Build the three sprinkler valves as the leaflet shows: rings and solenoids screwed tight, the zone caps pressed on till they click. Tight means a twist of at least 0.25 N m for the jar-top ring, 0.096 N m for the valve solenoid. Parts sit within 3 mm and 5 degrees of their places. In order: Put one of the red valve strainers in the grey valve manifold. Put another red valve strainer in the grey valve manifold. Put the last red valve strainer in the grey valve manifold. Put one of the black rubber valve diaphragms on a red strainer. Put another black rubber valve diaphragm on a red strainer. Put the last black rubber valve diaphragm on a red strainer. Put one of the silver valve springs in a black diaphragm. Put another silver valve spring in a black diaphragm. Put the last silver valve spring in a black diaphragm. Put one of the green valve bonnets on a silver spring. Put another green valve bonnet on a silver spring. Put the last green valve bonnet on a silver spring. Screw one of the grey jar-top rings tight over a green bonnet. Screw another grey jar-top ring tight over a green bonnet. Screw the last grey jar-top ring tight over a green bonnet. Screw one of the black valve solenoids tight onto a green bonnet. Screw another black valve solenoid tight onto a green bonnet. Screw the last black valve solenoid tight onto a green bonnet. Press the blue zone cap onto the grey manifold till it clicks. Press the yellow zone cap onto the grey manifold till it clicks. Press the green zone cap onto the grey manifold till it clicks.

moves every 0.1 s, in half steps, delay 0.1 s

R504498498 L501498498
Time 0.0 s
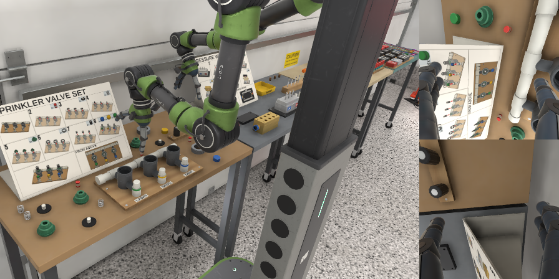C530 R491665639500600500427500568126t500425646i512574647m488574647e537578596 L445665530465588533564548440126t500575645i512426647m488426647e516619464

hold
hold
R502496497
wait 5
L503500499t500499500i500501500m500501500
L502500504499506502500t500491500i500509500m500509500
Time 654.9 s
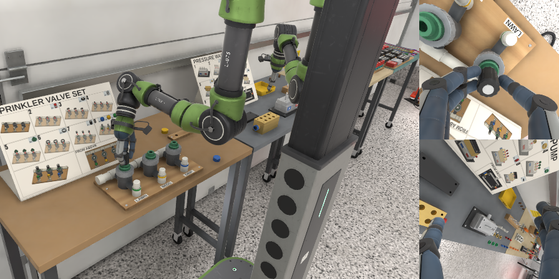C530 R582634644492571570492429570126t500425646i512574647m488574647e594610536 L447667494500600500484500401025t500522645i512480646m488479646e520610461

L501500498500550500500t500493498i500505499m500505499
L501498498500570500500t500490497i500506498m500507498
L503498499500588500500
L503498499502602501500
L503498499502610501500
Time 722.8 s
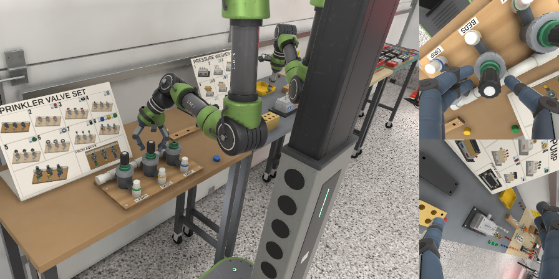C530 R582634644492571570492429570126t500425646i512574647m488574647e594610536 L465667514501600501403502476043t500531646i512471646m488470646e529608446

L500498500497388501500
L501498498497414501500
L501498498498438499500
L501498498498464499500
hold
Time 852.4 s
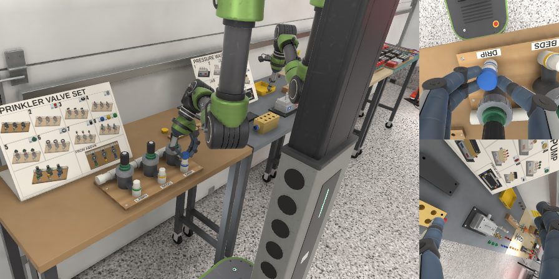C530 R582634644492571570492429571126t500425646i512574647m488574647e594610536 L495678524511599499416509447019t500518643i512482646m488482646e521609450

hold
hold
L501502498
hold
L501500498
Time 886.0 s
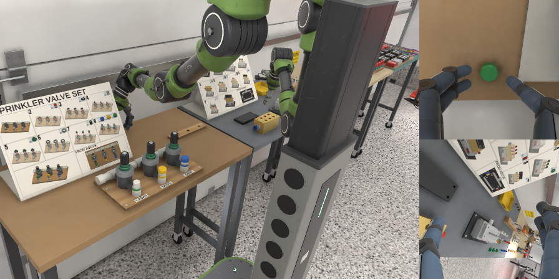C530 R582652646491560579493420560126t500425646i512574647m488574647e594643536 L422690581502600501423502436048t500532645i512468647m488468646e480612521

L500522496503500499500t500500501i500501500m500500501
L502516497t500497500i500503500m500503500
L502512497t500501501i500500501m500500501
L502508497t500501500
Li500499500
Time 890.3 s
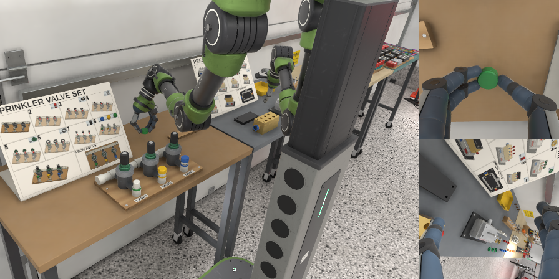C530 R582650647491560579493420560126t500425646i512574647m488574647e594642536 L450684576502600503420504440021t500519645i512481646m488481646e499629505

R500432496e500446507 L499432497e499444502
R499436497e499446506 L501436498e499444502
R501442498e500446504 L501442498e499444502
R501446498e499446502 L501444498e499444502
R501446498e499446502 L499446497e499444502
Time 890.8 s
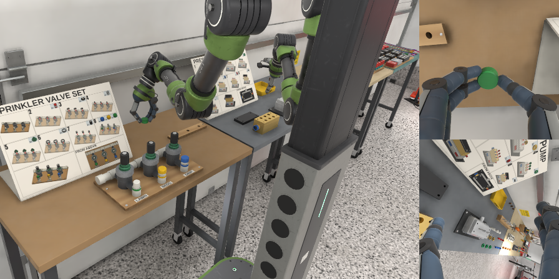C530 R582636646491560579493420560126t500425646i512574647m488574647e594629537 L450671576502600503420504440021t500519645i512481646m488481646e499616505

R500444496e499446502 L499444497e499444502
R500444496e499446502 L500446496e499446502
R500446496e500446500 L502446497e499446502
R501446498e499446502 L502446497e499446502
R501448498e500446500 L501448498e499444502
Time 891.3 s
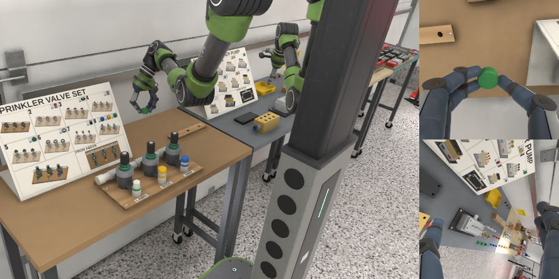C530 R582625646491560579493420560126t500425646i512574647m488574647e594618537 L450660575502600503420504440021t500519645i512481646m488481646e499605505

R501454498e499446497 L501454498e499444502
R501468498e500456496 L499468497e499456502
hold
hold
hold
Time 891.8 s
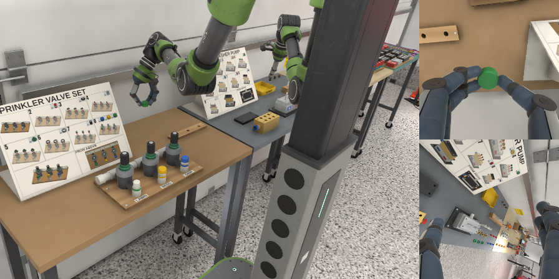C530 R582620646491560579493420560126t500425646i512574647m488574647e594610536 L450654575502600503420504440021t500519645i512481646m488481646e499598505

L501498498
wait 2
R500498496 L506498485
L511498472
L521498452500502500500
L529498438
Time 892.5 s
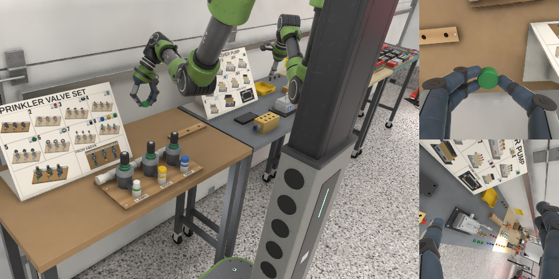C530 R582619647491560579493420560126t500425646i512574647m488574647e594610536 L450654574502600503420504440021t500519645i512481646m488481646e499598504

L536498421500504500500
L542496411500504500500
L544496403500504500500
L544498399500504500500
L542500395500504500500
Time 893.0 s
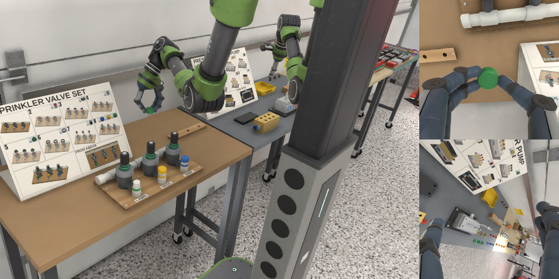C530 R582619646491560579493420560126t500425646i512574647m488574647e594610536 L457654559502600504419504442021t500519645i512481646m488481646e506606489

L536502394500504500500
L525502392
L513502390
L502502388
L498502388
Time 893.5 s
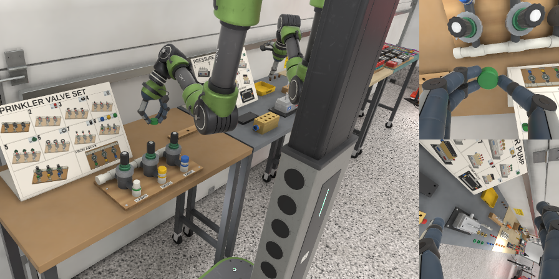C530 R582619646491560579493420560126t500425646i512574647m488574647e594610536 L464654538502600504417504444021t500519645i512481646m488481646e515610469

L494502390
R501498498 L495502393
L496502391
L497500390
L498502388
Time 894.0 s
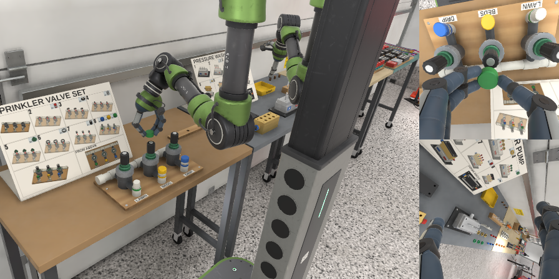C530 R582619646491560579493420560126t500425646i512574647m488574647e594610536 L463655516502600504417504444021t500519645i512481646m488481646e525610453

L497504390
L496512394
L493524399
L491544412
L488560429
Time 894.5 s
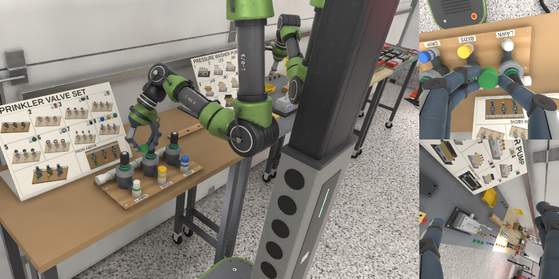C530 R582619646491560579493420560126t500425646i512574647m488574647e594610536 L461657492503600504417504444021t500519645i512481646m488481646e541606444

L487570451
L487572470
L490564485
L493554492
L496544495
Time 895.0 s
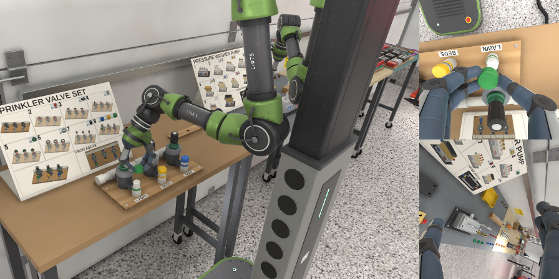C530 R582619646491560579493420560126t500425646i512574647m488574647e594610536 L459670484502600504417504444021t500519645i512481646m488481646e545605446

L498534496500500500500
L498522499t500491498m500510497
hold
hold
hold
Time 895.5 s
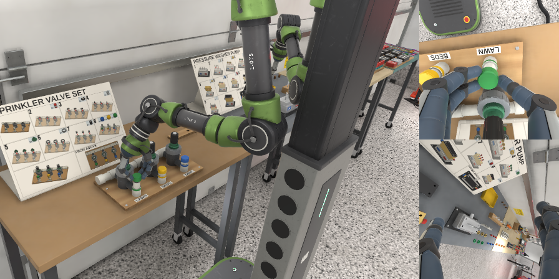C530 R582619646491560579493420560126t500425646i512574647m488574647e594610536 L458676483503600504417504444021t500520645i512482646m488482646e544606447

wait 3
L500500500
hold
hold
L501504498499500502500t500483493i500512496m500515494
L501506498500500504500t500475488i500519493m500521491
L501508498500500504500t500474487i500520492m500522490
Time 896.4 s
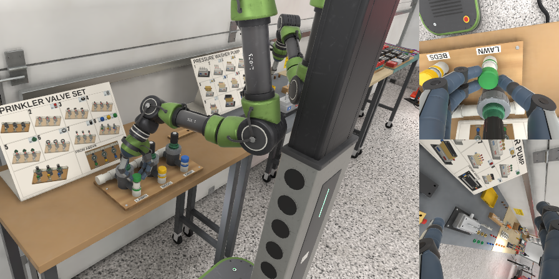C530 R582619646491560579493420560126t500425646i512574647m488574647e594610536 L458677484502600503417504444020t500519645i512482646m488482646e543606447

L501508498500500504500
Lt500476489m500523490
Li500521492
hold
hold
L499502497501500498500
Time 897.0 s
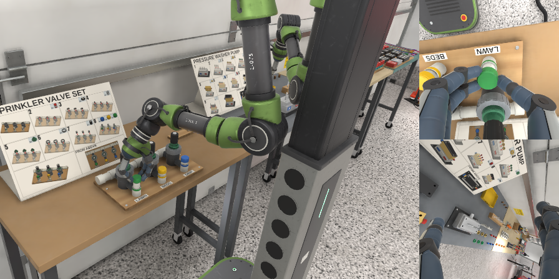C530 R582619646491560579493420560126t500425646i512574647m488574647e594610536 L458678483500600503417502444019t500518644i512482646m488482646e544605446

L499502497505500496500
L498502496506500494500
L498500496506500494500
L499500497
hold
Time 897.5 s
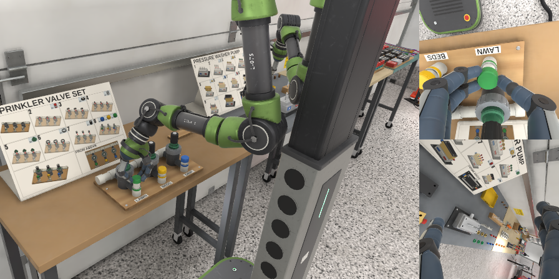C530 R582619646491560579493420560126t500425646i512574647m488574647e594610536 L457679483503600506417506444019t500518644i512482646m488482646e544606447

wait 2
L503502499
L503504499
L503506499
L503508499
L501508498
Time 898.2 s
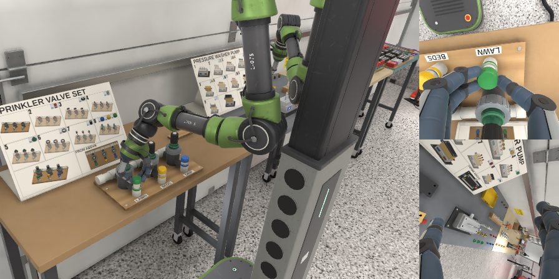C530 R582619646491560579493420560126t500425646i512574647m488574647e594610536 L458679483503600506417506444019t500518644i512482646m488482646e544606448

L501510498
hold
hold
hold
hold
L502502497
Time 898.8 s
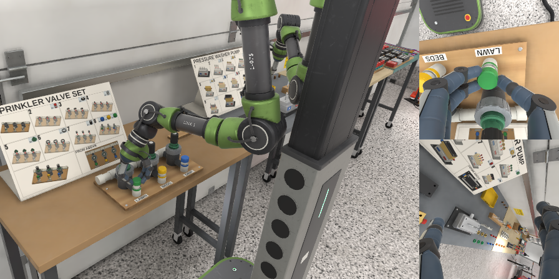C530 R582619646491560579493420560126t500425646i512574647m488574647e594610536 L458681483503600506417506444019t500518644i512482646m488482646e544606448

L502504497
L502506497
L504508498
hold
hold
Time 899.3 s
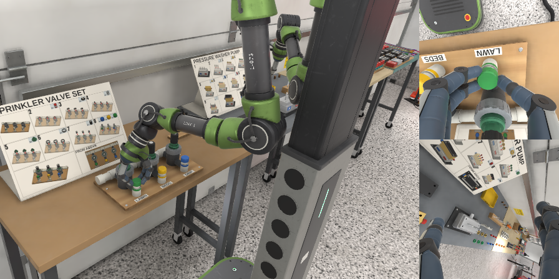C530 R582619646491560579493420560126t500425646i512574647m488574647e594610536 L458682483503600506417506444019t500518644i512482646m488482646e544606448

hold
L502506497
L502508497
L502512497
L502514497
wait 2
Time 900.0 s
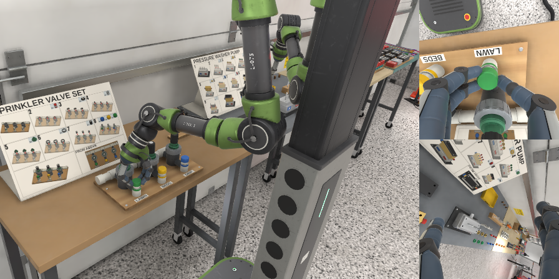C530 R582619646491560579493420560126t500425646i512574647m488574647e594610536 L458682483503600506417506444019t500518644i512482646m488482646e543606448

hold
L504508498
L504504498
L504502498
L502498497
L502496497
L502494497
hold
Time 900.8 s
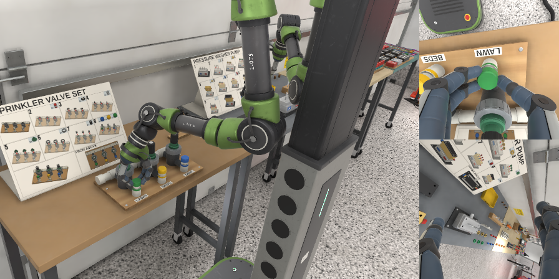C530 R582619646491560579493420560126t500425646i512574647m488574647e594610536 L458682483503600506417506444019t500518644i512482646m488482646e543606448

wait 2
Lt500488496i500511497m500512496
Lt500501500i500501500m500501500
L502496497t500501500i500499500m500499500
Lt500502500i500498500m500498500
Lt500503499i500497499m500497499
Lt500508500i500492500m500492500
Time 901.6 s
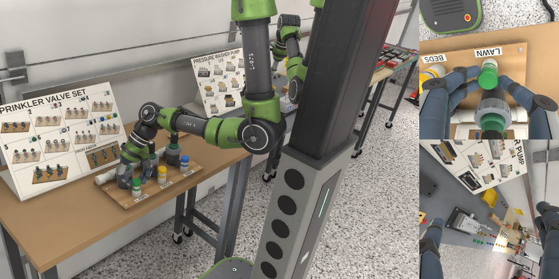C530 R582619646491560579493420560126t500425646i512574647m488574647e594610536 L458681483503600506417506444026t500522645i512479647m488479647e544606448

Lt500514501i500486500m500484500
Lt500511501m500487500
Li500493500m500493500
hold
Lt500501500
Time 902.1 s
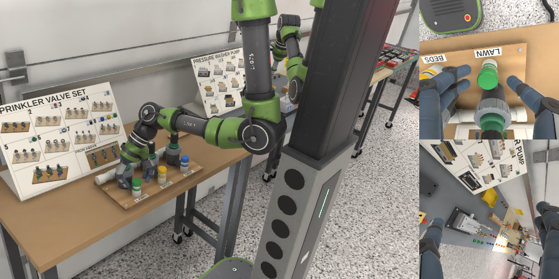C530 R582619646491560579493420560126t500425646i512574647m488574647e594610536 L458681483503600506417506444052t500535645i512466647m488465647e544606448

Lt500501500
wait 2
L501486498t500508500i500491500m500492500
L501472498t500517500i500483500m500484500
L504452498t500524500i500476500m500477500
L505436496t500526500i500474500m500474500
L503418490t500521500i500480500m500479500
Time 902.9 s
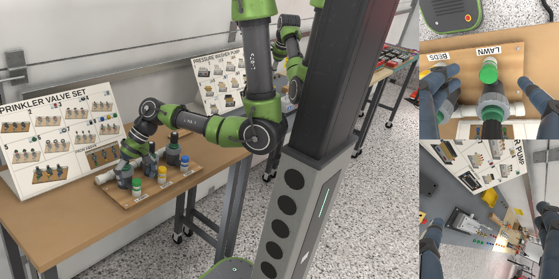C530 R582619646491560579493420560126t500425646i512574647m488574647e594610536 L458675483503600506417506444100t500559646i512442648m488443647e545605447

L500406484497500501500i500486500m500486500
L494398474495498501500t500509499i500491499m500491499
L489398464491494504500
L481404457491492504500t500503500
L476414454491492504500
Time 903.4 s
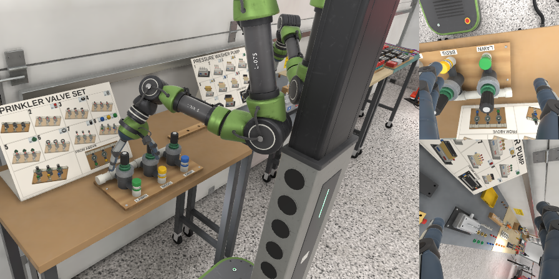C530 R582619646491560579493420560126t500425646i512574647m488574647e594610536 L457657479501600503418503442126t500575645i512427647m488427647e547605447

L473430450
L473446450496494500500
L474458453497494501500
L476466461499494502500
L481474468500494500500
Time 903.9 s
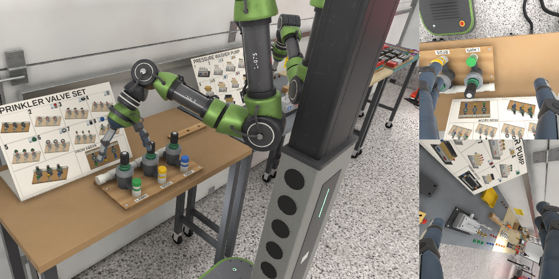C530 R582619646491560579493420560126t500425646i512574647m488574647e594610536 L451644469500600500421500439126t500575646i512427647m488426647e546606453

L486480476
L490488485
hold
hold
hold
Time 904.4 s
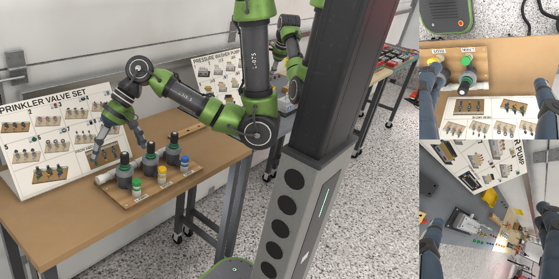C530 R582619646491560579493420560126t500425646i512574647m488574647e594610536 L449641465500600500422500437126t500575646i512427647m488426647e543607456

hold
hold
hold
hold
hold
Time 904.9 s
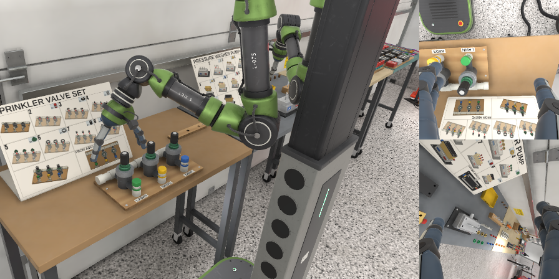C530 R582619646491560579493420560126t500425646i512574647m488574647e594610536 L449641465500600500422500437126t500575646i512427647m488426647e543607456

hold
hold
hold
hold
hold
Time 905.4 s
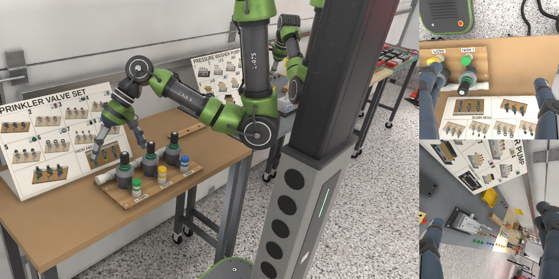C530 R582619646491560579493420560126t500425646i512574647m488574647e594610536 L449641465500600500422500437126t500575646i512427647m488426647e543607456

done
